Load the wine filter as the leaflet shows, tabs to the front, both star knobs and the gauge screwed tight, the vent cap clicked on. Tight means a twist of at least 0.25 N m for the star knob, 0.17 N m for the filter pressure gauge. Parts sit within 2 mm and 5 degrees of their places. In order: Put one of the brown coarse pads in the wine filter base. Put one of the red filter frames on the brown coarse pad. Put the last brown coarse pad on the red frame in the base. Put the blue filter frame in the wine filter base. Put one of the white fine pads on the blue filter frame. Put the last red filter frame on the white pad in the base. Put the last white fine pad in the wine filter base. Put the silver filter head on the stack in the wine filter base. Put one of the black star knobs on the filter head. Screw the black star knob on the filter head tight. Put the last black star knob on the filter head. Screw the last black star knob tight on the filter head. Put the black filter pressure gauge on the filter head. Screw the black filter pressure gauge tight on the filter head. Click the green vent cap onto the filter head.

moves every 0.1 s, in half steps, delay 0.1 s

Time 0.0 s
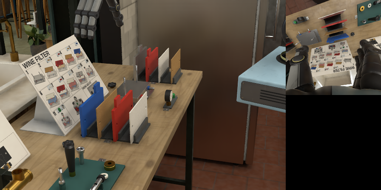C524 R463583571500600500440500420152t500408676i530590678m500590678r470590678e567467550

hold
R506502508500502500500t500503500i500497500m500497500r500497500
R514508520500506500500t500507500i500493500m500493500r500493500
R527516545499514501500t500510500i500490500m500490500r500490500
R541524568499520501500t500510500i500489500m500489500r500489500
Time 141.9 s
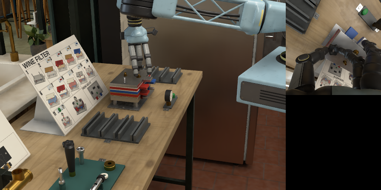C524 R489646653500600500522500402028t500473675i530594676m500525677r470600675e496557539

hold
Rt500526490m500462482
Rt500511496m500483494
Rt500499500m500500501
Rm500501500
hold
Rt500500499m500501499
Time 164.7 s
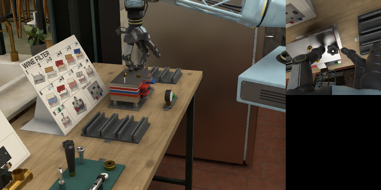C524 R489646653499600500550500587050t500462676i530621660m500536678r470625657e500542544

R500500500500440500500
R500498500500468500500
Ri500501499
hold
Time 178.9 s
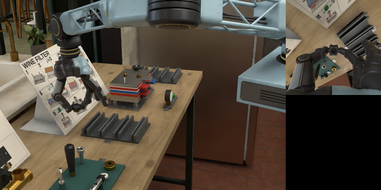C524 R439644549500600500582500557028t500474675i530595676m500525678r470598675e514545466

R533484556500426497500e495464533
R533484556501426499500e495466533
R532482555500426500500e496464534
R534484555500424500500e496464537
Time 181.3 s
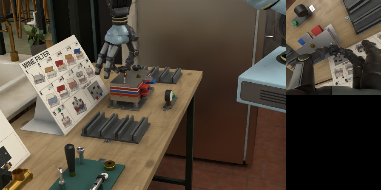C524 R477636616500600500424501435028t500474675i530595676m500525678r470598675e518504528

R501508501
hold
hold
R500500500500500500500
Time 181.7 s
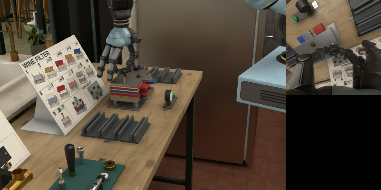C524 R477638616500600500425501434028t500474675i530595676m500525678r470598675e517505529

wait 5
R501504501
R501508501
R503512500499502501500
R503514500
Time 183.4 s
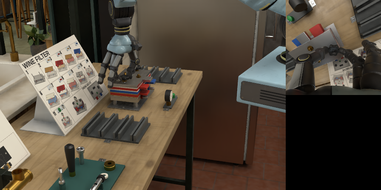C524 R477646616500600500424500435028t500474675i530595676m500525678r470598675e515509531

hold
hold
R500498500500530500500
R500496500500560500500e486520477
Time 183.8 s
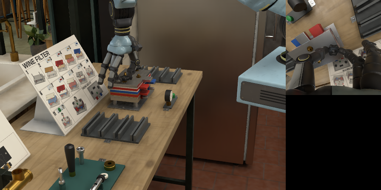C524 R477646616499600500424499436028t500473675i530595676m500525677r470598675e515509531

R499496501501582499500
R499496501501588499500
R499496501500594500500e480532469
R500496503501594501500
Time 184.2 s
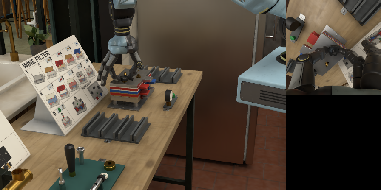C524 R477646616500600500401500488028t500473675i530595676m500525677r470598675e511515525

R499496501501594499500e480536469
R500496503500594500500
R500496503500594500500e481538473
R500496503500594500500
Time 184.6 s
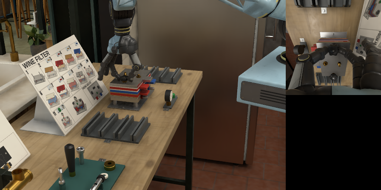C524 R477646616499600500415499552028t500473675i530595676m500525677r470598675e507522519

R500496503501592499500e484536475
R502496504500590500500
R502496504500590500500e488532481
R502496504500592500500
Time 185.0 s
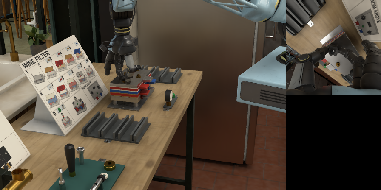C524 R477646616499600500463500593028t500473675i530595676m500525677r470598675e504528515

R502496504500590500500e488534481
R502496504500590500500
R502496504500590500500e491530484
R503496505500592500500
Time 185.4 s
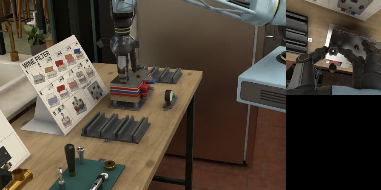C524 R477646616500600500526500596028t500473675i530595676m500525677r470598675e502535512

R504496504500590500500e492528488
R504496504500590500500
R503496503500588500500e492526488
R504496504500588500500
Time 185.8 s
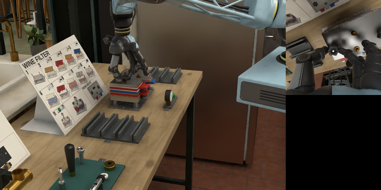C524 R477646616500600500579500562028t500473675i530595676m500525677r470598675e501540509

R504496504500588500500e494524492
R504496504500588500500
R503496503500586500500e495524490
R503496503500586500500
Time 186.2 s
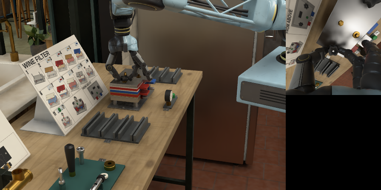C524 R477646616500600500600500504028t500473675i530595676m500525677r470598675e499545507

R503496503500586500500e495522493
R503496503500588500500
R504496501500588500500e495522493
R504496501500584500500
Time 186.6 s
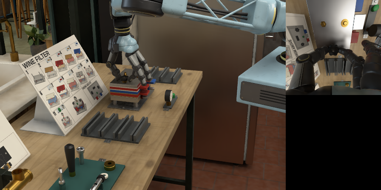C524 R477646616500600500584500446028t500473675i530595676m500525677r470598675e499550506

R504496501500580500500e497518495
R503496503500562500500
R503496503501534499500
hold
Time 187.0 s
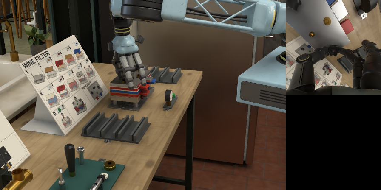C524 R477646616500600500548500412028t500473675i530595676m500525677r470598675e498553505

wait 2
Rt500517494m500473490
Rt500502500m500497500
Rt500499500m500501500
R504498501
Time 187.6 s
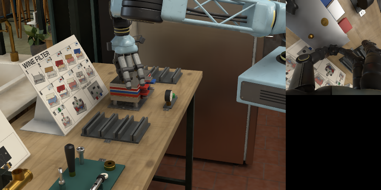C524 R477646616500600500547500411031t500472676i530595676m500526678r470598675e498553505

Rt500500499m500500499
Rt500499499
Rt500496500i500502499m500503500r500502499
Rt500491500i500514493m500508500r500514492
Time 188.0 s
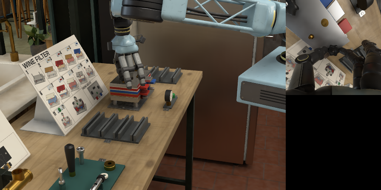C524 R477646616500600500547500412035t500470676i530595676m500528678r470598675e498552505

Rt500491500i500517491m500509500r500516490
Rt500494500i500521488m500506500r500515490
Rt500498500i500515490m500502500r500512491
Ri500512490r500512491
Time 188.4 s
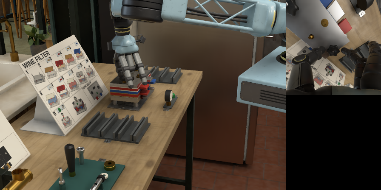C524 R477646616500600500547500412050t500462676i530618663m500536678r470615665e498552505

R500498500500486500500i500506494
R500496500500456500500i500505496r500505495e501490501
R500496500500430500500r500502498
R501498501500418500500i500505496e503482505
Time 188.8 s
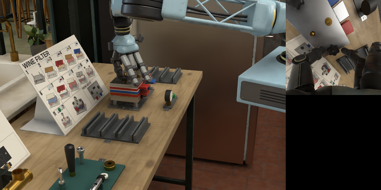C524 R477645616500600500569500427050t500462676i530620661m500536678r470623658e498550506

R501498501500414500500i500505496e504480504
R501498501500412500500e504482504
R500498500500410500500
R500500500500412500500e505480507
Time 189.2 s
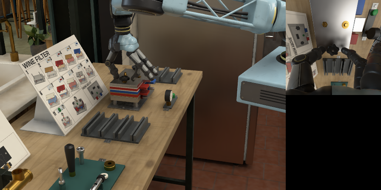C524 R478645616500600501598500481050t500462676i530623658m500536678r470624657e499546507

R500500500500412500500i500502498
R500500500500412500500e505480507
R500500500500412500500
R501498501500412500500e505478510
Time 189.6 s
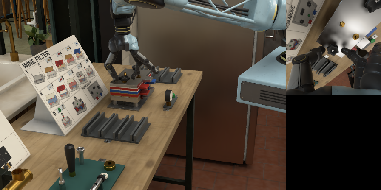C524 R477645617500600501591500542050t500462676i530623659m500536678r470624657e500541509

R500498500499412499500i500503497
R500500500500412500500e506478511
R499500501500412500500
R500500500500412500500e508474512
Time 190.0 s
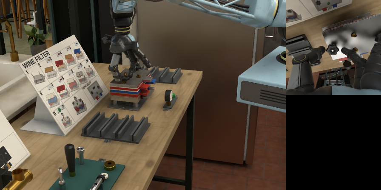C524 R477646617499600500548500588050t500462676i530623659m500536678r470624657e502536511

R499498501500412500500
R500500500500412500500e509474514
R500498500500410500500
R501500499500410500500e509474514
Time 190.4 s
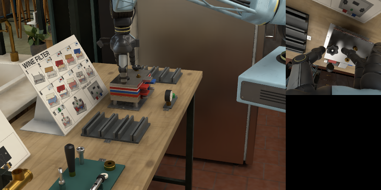C524 R477646617499600500487500599050t500462676i530622659m500536678r470624657e504530514

R500498500500410500500
R500500500501408499500e511472518
R499498499500408500500
R501500499500408500500e514470520
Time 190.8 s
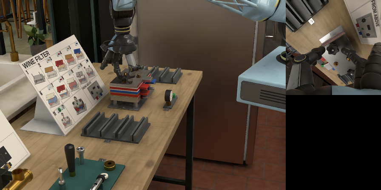C524 R477645616499600500429499571050t500462676i530622659m500536678r470624657e507523518

R500498500500408500500
R500500500500408500500e514472520
R500498500500408500500
R501500499500408500500e516470525
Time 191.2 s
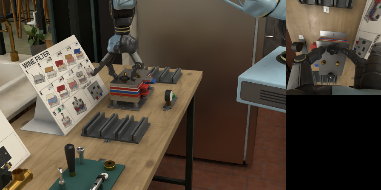C524 R477645616499600500401499513050t500462676i530622659m500536678r470624657e510517523

R500498500501406499500
R500500500501404499500e519470527
R499500499500404500500
R500500500500408500500e520470531
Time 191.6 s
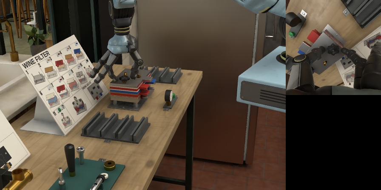C524 R477646616500600500415500448050t500462676i530622659m500536678r470624657e514510529

R501498499500414500500
R501498499500434500500e514482520
R500498500500466500500
hold
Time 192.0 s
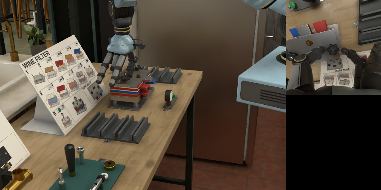C524 R477645616500600500447500415050t500462676i530622659m500536678r470624657e517506533

hold
hold
Rt500501500i500502498m500499500
Rt500505500m500495500
hold
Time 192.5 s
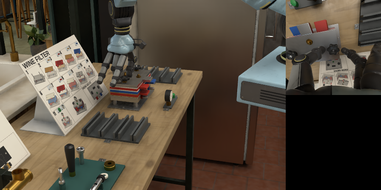C524 R477645616500600500447500415049t500463676i530622659m500535678r470624657e517506533

Rt500505500m500495500
Rt500505500m500495500
Rt500505500m500495500
Rt500505500m500495500
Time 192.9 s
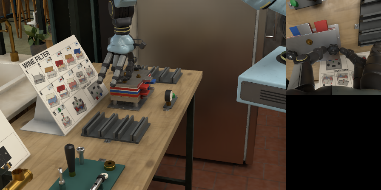C524 R477645616500600500447500415037t500468676i530621660m500529678r470624657e517506533

Rt500505500m500495500
R500500500500502500500t500503499m500495498
R500500500500526500500t500514495i500500499m500477491r500495504
R500500500500554500500t500525490i500497503m500462482r500493506
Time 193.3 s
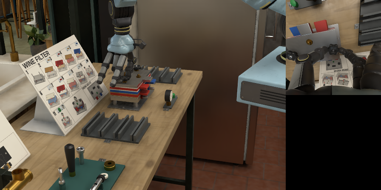C524 R477645616500600500442500419031t500472676i530621661m500526677r470624658e516507533

R500500500500578500500t500530487i500493505m500456477r500493506e481526473
R501500501500590500500i500493505m500457478r500492506
R501500501500594500500t500530487i500493505m500457478r500492506e477534466
R501498501500596500500i500492505r500492506
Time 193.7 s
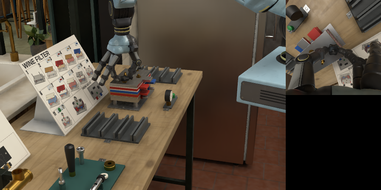C524 R477645616500600500406500466028t500473675i530612667m500525677r470614665e512512527

R501498501500596500500i500492505r500492505e480536469
R500500503500594500500i500492505r500492505
R500498503500594500500i500492504r500492505e481536470
R500498503500594500500i500494503r500492505
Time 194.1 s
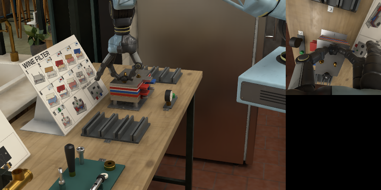C524 R477645616500600500405500532028t500473675i530603673m500525677r470605671e509519521

R500500503500592500500e483534474
R500500503500592500500i500495502
R500498503501592499500e486534477
R500498503501592499500e486534477
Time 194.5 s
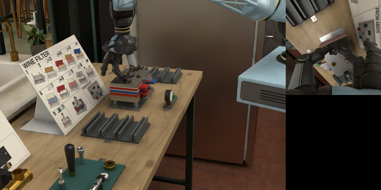C524 R477646616500600500445500583028t500473675i530597675m500524677r470599675e505526517

R502498504501590501500
R503498503501590501500e489530482
R503500503500590500500
R502500504500590500500e489534485
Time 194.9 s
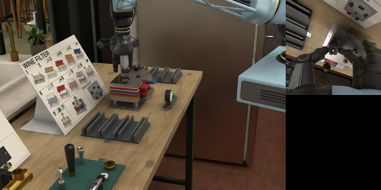C524 R477646616500600500506500600028t500473675i530596676m500525677r470599675e503532513

R502498504500588500500
R503498503500588500500e491530486
R503500503500588500500
R503498503500588500500e492528488
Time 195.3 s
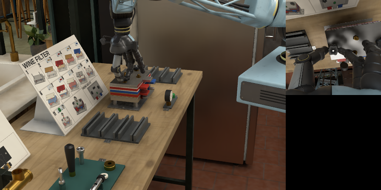C524 R477646616500600500563500578028t500473675i530596676m500524677r470599675e501538510

R503498503500588500500
R503500503500588500500e492528491
R503500503500588500500
R503498503501588499500e494526489
